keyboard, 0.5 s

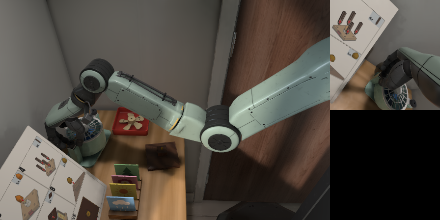R -292 563 506, 1 100 1, -100 1 4, 27, tips 19 33 149, 31 79 150, 8 79 150, -13 48 79. Base. Camera 1426, 0 65 76, 100 0 0

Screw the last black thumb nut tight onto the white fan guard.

> r1 q30
